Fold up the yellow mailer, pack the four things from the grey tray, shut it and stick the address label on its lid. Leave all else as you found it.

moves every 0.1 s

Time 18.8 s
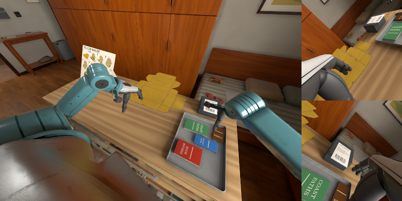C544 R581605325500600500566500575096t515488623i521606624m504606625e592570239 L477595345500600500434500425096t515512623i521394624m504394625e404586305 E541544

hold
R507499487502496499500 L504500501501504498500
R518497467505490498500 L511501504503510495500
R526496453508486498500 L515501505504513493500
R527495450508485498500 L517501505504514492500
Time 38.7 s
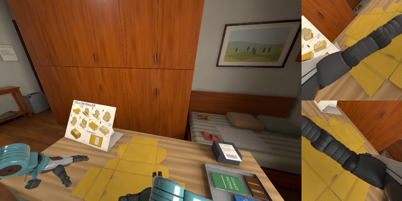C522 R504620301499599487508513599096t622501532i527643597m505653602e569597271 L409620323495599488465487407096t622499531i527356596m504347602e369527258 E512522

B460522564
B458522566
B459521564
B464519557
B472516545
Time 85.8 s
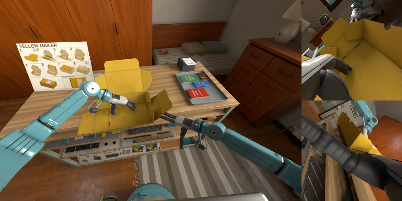C548 R531635329474584548414457527096t622501532i527643597m503654601e612590248 L460625342502600502404503473096t516510622i521394624m504393625e400582276 E496548

R493481510494497490500m499504495
R492481511495496490500m500503497
R490483511495496490500m502501499
R488484511495496491500m503499501
R486486511495497491500m504498503
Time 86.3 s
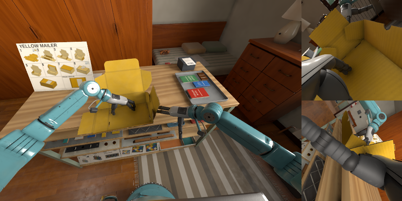C548 R527625334487591539406476524096t622501532i527643597m505653602e607590260 L460625342502600502404503473096t516510622i521394624m504393625e400582276 E496548

R489491508496498493500m503499502
R494496505i500501499m502499500 Lm499502501
R510504501499499499500m499504495
R530510499i500503497m496505493
R544509497495502501500i501503497
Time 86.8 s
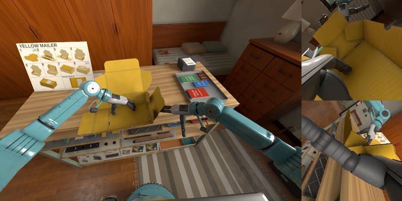C548 R533626335490593535405481524096t622501532i527645595m504654602e608588263 L460625342502600502404503473096t516510622i521394624m504393625e400582276 E496548

R548501495488504503500i501500500m497505493
R546489496484505502500i500498502m500505493
R543477500484506501500m501503497
R539468502484506500500m501500500
R537463502485505499500m501498503
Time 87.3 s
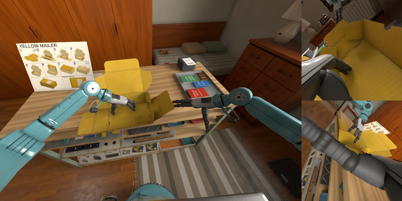C548 R557615332490599510408487538096t622501532i527644597m504657598e620575259 L460625342502600502404503473096t516510622i521394624m504393625e400582276 E496548

R526472501489503499500m501496504
R511488501m500497503
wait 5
Lm498503502
hold
hold
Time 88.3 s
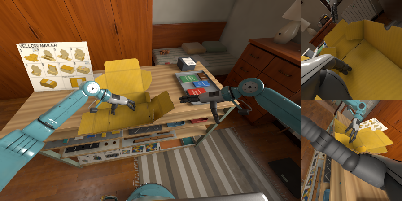C548 R561610332490599504409490540096t622501532i527644597m504653601e622570261 L460625342502600502404503473096t516510622i521394624m504393626e400582276 E496548

R493496502 L499499497
R481488504 L499479495
R472482504501499501500 L500460493499496500500t500500501m501503500
R470480503501498502500 L501451490500491500500t497503501m502499499
R471481504 L498456486500487500500m502498499
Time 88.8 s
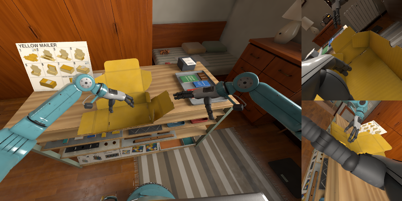C548 R551603333489599504409488539096t622501532i527644597m504654601e618572266 L460611339502600501406502467096t518509623i521394624m503396626e396578276 E496548

R471481505500498501500 L493461485499485500500t498502500m501498499
R470481504501498501500 L484471485501486498500t499502499
R470481504501498502500 L475479485504488494500
R470481504 L465488485505489492500
R471481504500498502500 L457495487506490491500
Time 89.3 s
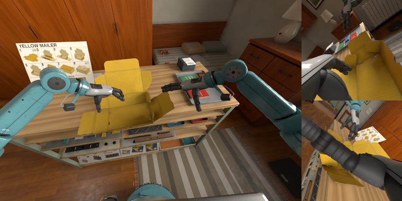C548 R535593336487599505408486536096t622501532i527644597m504654601e609573277 L450596331508599507417510445096t516512623i521394624m504394625e382574264 E496548

R471481504 L452499487507490491500
R472481504501498501500 L450501487507490491500
R471480503501498501500 L449502486507491491500
R471481504501499502500 L450502486506491491500e475457448
R478486503 L463501490505492493500
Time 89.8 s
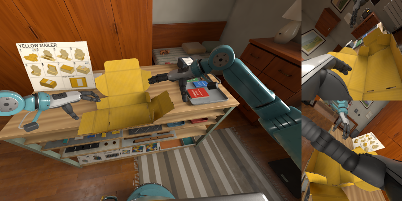C548 R520582338484599505407483533096t622501532i527644597m504654601e599571288 L424596324522595522431531434096t515513623i521394624m504394625e366560235 E496548

R490494501500499501500 L483500497
hold
hold
hold
hold
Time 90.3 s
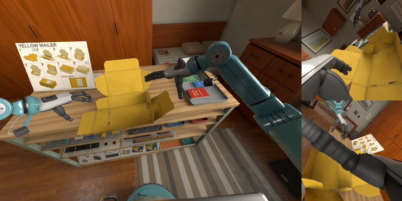C548 R517581338483598505407483532096t622501532i527644597m504654601e597571290 L420596324524594525435535433096t515513623i521394624m504394625e364554231 E496548

L500501499
R501499499
hold
hold
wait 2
L501500500t514506498i501491496m500486497
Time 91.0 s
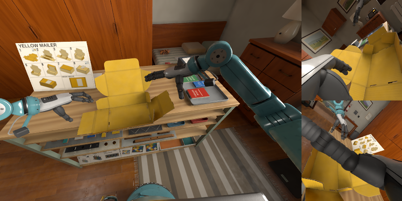C548 R518580338483598505407483532096t622501532i527644597m504654601e597571289 L420596324524594525435534433096t515513623i521394624m504394625e364554231 E496548

Lt513515494i502493497m500483495
Lt513516492i503493497m500483494
Lt513513491i502493497m500483492
Lt513508493i501493497m500484491
Lt511504495i501493496m500486492
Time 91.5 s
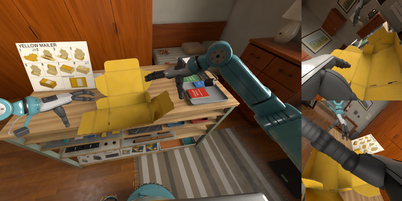C548 R518580338483598505407483532096t622501532i527644597m504654601e597571290 L420596324524594525435534433096t538531613i524384620m504366615e364554231 E496548

Lt509501497i501493496m500490494
Lt509500497m500493496
Lt508500498i500493496m500494497
Lt507500498i500494495m500495496
Lt508500498i500494496m500495496
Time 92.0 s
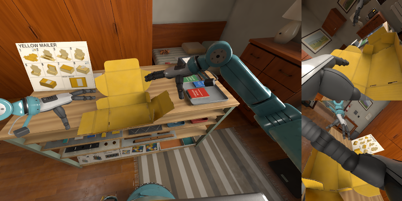C548 R518580338483598505407483532096t622501532i527644597m504654601e597571290 L420596324524594525435534433096t552531609i525376615m504353608e364554231 E496548

Lt512500495i501494495m500495495
Rt497494516i498489511m500478517 Lt513501493i501494495
Rt481485547i494462528m500454524 Lt513503490i501494495m500497497
Rt456482567i495463525m500466517 Lt514501490
Rt427489567i497476514m500481507 Lt512500492i501494495
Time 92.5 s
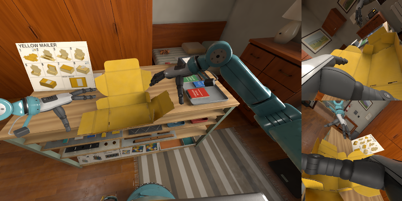C548 R518580338483598505407483532096t603485578i522613621m504615624e597571290 L420596324524594525435534433096t572529600i525371611m504347602e364554231 E496548

Rt413502545m500491502 Lt509499494i500494495
Rm500493501 Lt510499491i500494495
Lt511501488i500494494
Rt490503501 Lt510499490i501495494
Rt497501500 Lt507498493i501495494
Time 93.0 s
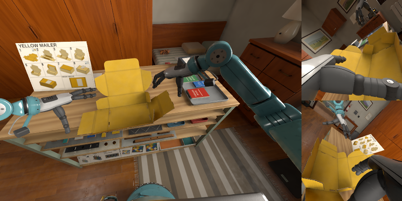C548 R518580338483598505407483532096t516487623i521606624m504607625e597571290 L420596324524594525435534433096t590525587i526364606m504347602e364554231 E496548

R497502501500499499500t499503501i500497501m500497500 Lt508497493
R482510504500495498500t500508502i500492501m500491500 Lt507497493i501495494
R465519508500490496500t500513501i500488501m500488500 Lt506498493i501495494
R456523509500487494500t500512500i500489500m500488500 Lt507498491i501495494
R455524508499486494500t500507501i500496501m500498500 Lt506497493i500495494
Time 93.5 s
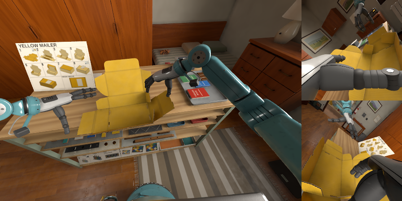C548 R506587341488599503403488520079t515500625i521593626m504594625e585571296 L420596323524594525435534433096t601520576i527361602m504347602e364554231 E496548

R457524508499486495500t500499500i500499500m500499500 Lt506497492i500495494
R459526508500487495500t500504500i500499500m500499500 Lt507496489i500495494
R464530506500488495500t500518500i500490500m500493500 Lt507496490i501495494
R471533505500490496500t500499499i500501499m500498500 Lt506496490i501495494
R480537504501494498500t500502500i500498500m500497500 Lt505497489i500497496
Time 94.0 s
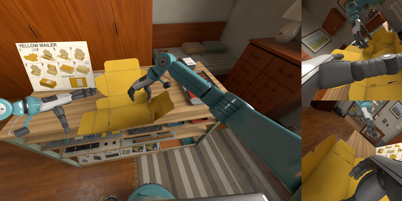C548 R486602344498600499400498497063t515511625i521587626m504590625e562570302 L420596324524594525435534433096t612510564i527355596m504347602e364554231 E496548

R487540503t500492499i500504499m500501500 L500500500t505499486i500499499
R494540501 Lt505496486i500501501
R498537500500500500500i500502500 Lt504496487i500502502
R501532500 Lt503497486
R500524500 Lt503495488
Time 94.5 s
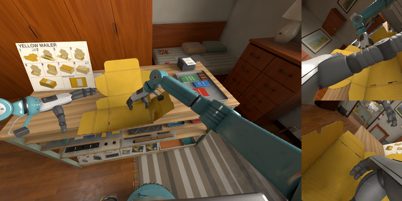C548 R482622345498600499400498495073t515503624i521591625m504591625e556576298 L420596324524594525435534433096t619505543i527356597m504347602e364554231 E496548

R500513499 Lt502495490
R501506499 Lt501497493
hold
Rt500502501
hold
R501508500t500503501
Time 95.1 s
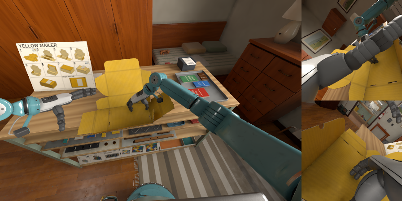C548 R482624345499600500400499495074t515501624i521591626m504590625e555577298 L420596324524594525435535433096t622500532i527356597m504347602e364554231 E496548

R501510500
hold
R503511499t500503500
Rt500507500i500497500m500499500
Rt500511500i500494500m500498500
Rt500513500i500493500m500497500
Rt500510501i500495501m500498501
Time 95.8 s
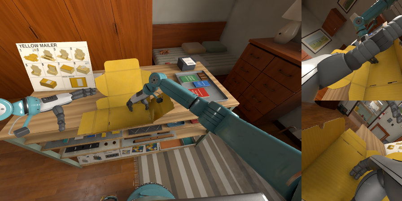C548 R482624346499600500400499495073t515501624i521589625m504590625e555577298 L420596324524594525435535433096t622500532i527356597m504347602e364554231 E496548

Rt500507501i500498501m500499501 L497502500
R502511500t500506501i500499500 L481510497497500503500
Rt500505500i500500499m500501500 L464519494494500506500
Rt500504500i500501499 L456524493493500507500
L455525493492500506500
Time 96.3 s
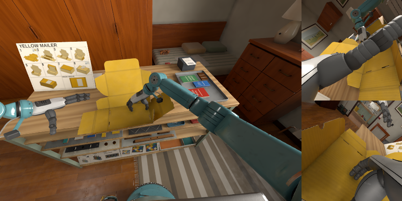C548 R482624346499600500400499495073t515501624i521588625m504589625e555577298 L407603321518597519433526431096t622500532i527356597m504347602e363550230 E496548

Rt500504501 L455524492492500507500
L458525493493500507500
Rt500503501i500501501 L472528506495500505500
L489532521497500503500
Ri500501500 L502534533
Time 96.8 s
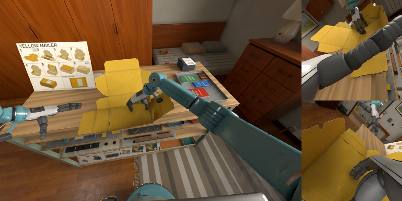C548 R482624346499600500400499495073t515501624i521589626m504589625e554577299 L390617322509599509431513429096t622500532i527356597m504347602e366561233 E496548

L509534538
Rt500505500i500499500 L513533540
Ri499500500 L517529537
Rt500504500 L525516524500501501500
L531501508500502501500
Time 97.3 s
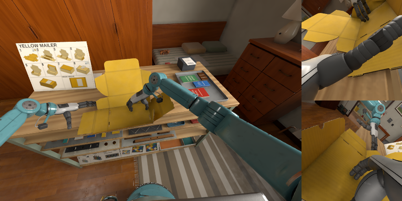C548 R482624346499600500400499495074t516501624i521589625m504589625e554577298 L398632339509599508430511430096t622500532i527356597m504347602e378578250 E496548

L525488493501504500500
Ri500501500 L517482484501508500500
L516481484500511500500i502500499
Rt500503501 L522484487500513499500e495492499
L527488493500513499500i503499499
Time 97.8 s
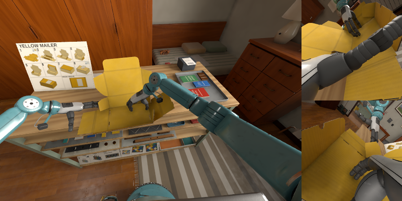C548 R482624346499600500400499495074t516501624i521589625m504589625e554577298 L410624332509599507420512441096t622500532i526358597m504347602e375575247 E496548

R502512499 L530493499500511500500i503499500
L529500508500506500500i502501502
L525506515i500501501m502499500
L518510517i498500500m503500501
L510510515m503500501
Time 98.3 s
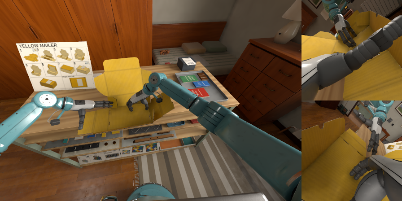C548 R482624346499600500400499495074t516500624i521589625m504589625e554577299 L423624336510599506415512449096t622500532i528357598m505346602e380579254 E496548

L500504505m502500500
L491496494m500500499
L475491487m497495493
L463491486m495495493
L460497487499495500500m496495493
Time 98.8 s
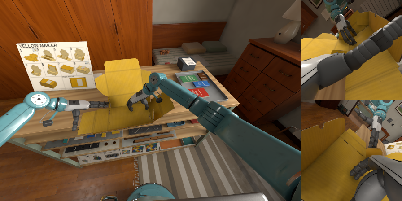C548 R482624346499600500400499495074t515500624i521589625m504589625e554577299 L415622333510599507415512449096t622500532i527357597m504345601e377576250 E496548

L464504485499490499500m500497496
L473504472500491499500m502498497
L482500459501493499500m502499499
L488497455501495499500m501500500e477452457
L490496457501496498500e479431470
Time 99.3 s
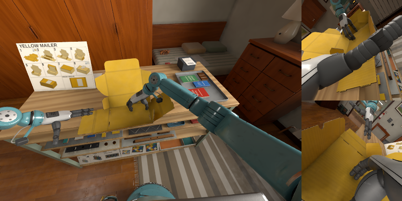C548 R482624346499600500400499495074t515500624i521589625m504589625e554577299 L402622316511599509423514438096t622500532i527357597m504344599e366562231 E496548

L492498469500497498500m500501501e487437488
L496501486
Lm500502502
Rt500504500 L500501501500500500500
Lm500501501
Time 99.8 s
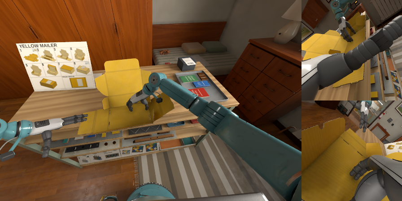C548 R482624346499600500400499495074t515500624i521589625m504589625e554577299 L400622308512599510425516436096t622500532i527357597m504346601e363545228 E496548

hold
hold
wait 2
L499501502
hold
hold
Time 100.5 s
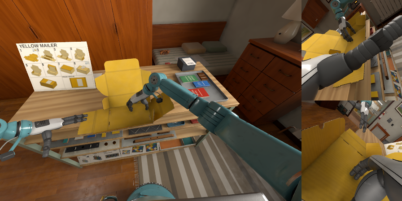C548 R482624346499600500400499495074t515500624i521589625m504589625e554577298 L399622308512599510425516436096t622500532i527357597m504346602e363546228 E496548

L500500502
Rt500503501
L500501498
L501505482500502500500
L501510465500503500500
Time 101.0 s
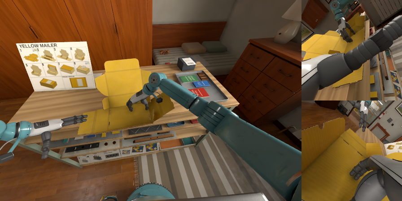C548 R482624346499600500400499495074t515500624i521589625m504589625e554577298 L400622305512599510424516437096t622500532i527357597m504346602e362541228 E496548

Re502505497 L503516457499502500500e501469495
Rt500504500 L508519457e501487487
L519518465500501500500e500499487
L528516476e500508494
L528508495499501500500e499511499
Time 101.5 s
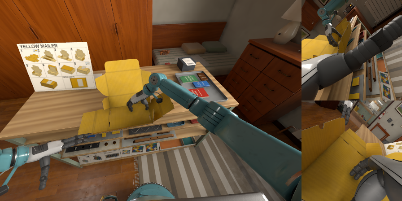C548 R482625346499600500400499495074t515500624i521590625m504589625e554577299 L407631286512599510423516438096t622500532i527357597m504346602e362535225 E496548

L520497513499502500500
L510489524499504500500
L504487529498505501500
L504486532498506502500
L507486532498507503500m499498497
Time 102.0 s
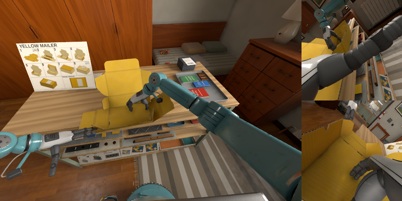C548 R482625346499600500400499495074t515500624i521590625m504589625e554577299 L413626297511599507418513444096t622500532i527357597m505348604e362542228 E496548

L510485529497509505500m498497496
L512484526496512507500m498495494
L514486523495513509500m498495494
L516488523494512512500
L518491520494512513500m501498499
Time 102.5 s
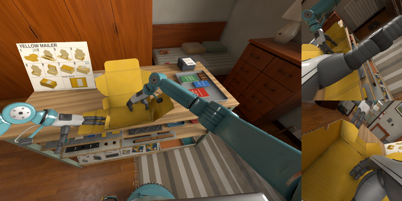C548 R482625346499600500400499495074t515500624i521590625m504589625e555577299 L420618309497600499408496462096t622500532i527357597m503344598e368563240 E496548

L519492515495512514500m503502503
L519495506496510513500i500499499m502504505
L518497497497507510500i500499497m501501501
Li500498496m500497496
L499501499500500499500i501498496
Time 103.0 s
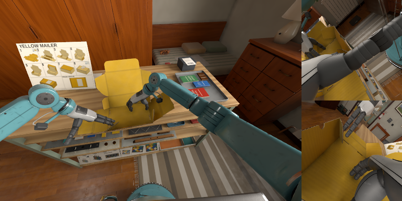C548 R482625346499600500400499495074t515500624i521590625m504589625e554577299 L427615312477597495406477476096t622500532i526357596m505347603e374570254 E496548

L488504500501496493500i502497497
L479506499503492488500i502500502
L475508493505489486500i502504507
L475510486505488487500i500506507
L477514478505488488500i499502502
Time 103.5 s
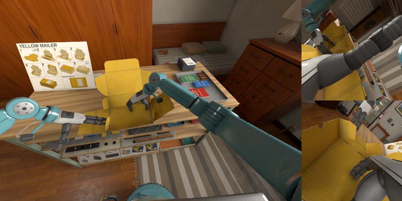C548 R482625346499600500400499495074t515500624i521590625m504589625e554577299 L418618308497600499408497462096t622500532i528358599m505346602e367562238 E496548

L479517474506487489500i499499498
L485513481504490493500i499498497
L493506493
L498502500500499499500i500499499
hold
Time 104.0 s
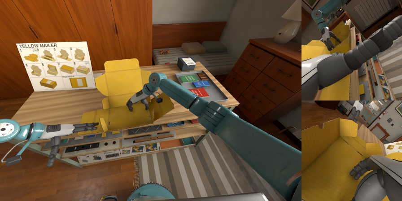C548 R482625346499600500400499495074t515500624i521590625m504589625e554577299 L412623301508600505414509450096t622500532i527357597m505346602e363548229 E496548

hold
hold
hold
hold
Le501507497
Le501510494
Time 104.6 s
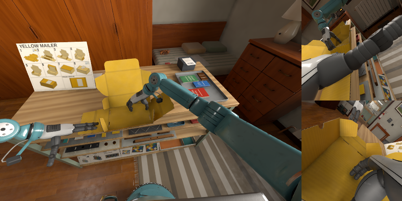C548 R482625346499600500400499495074t515500624i521590625m504589625e554577299 L412623301508600505414509450096t622500532i527357597m505346601e363549228 E496548

Le502513494
Le503517493
Le504520492
L500501501e506524491
Le508528490
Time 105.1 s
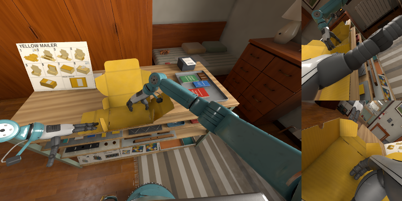C548 R482625346499600500400499495074t515500624i521590625m504589625e554577299 L412623301508600505414509450096t622500532i527357597m505346601e365558224 E496548

L500503495500497497500e510528482
L500507483500492493500e514528466
L498511474501488489500
L497512470501486488500
L497512470500486488500
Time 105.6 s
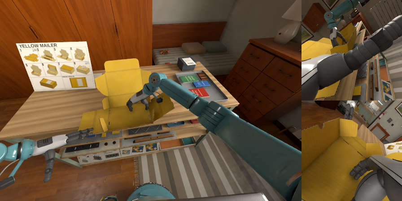C548 R482624346499600500400499495074t515500624i521590625m504589625e554577299 L412627289523597509427523435096t622500532i527357597m505345601e373572205 E496548

L498512470500487488500
L499516476504488490500
L502522490510491496500
L504527502514493501500
L505529507516494503500
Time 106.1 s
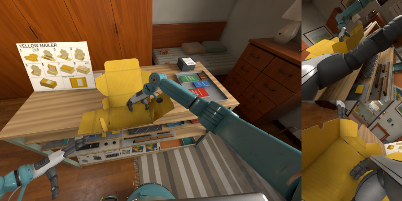C548 R482624346499600500400499495074t515500624i521590625m504589625e554577299 L413637283530591529443541429096t622500532i527357597m505345601e390583187 E496548

L505529508517494503500
L505529509517494504500
L505528508515495504500
L504523507512496503500
L503515507509497502500
